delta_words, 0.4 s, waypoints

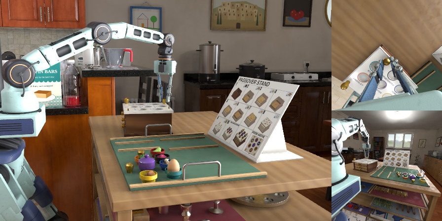R -5 227 1663, -1 100 -1, 95 1 -32, 23. Base. Camera 376, 0 17 98, 100 -1 0

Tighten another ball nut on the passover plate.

R right 4 away 3 cw 50 tipright 1 close 23 B500500500
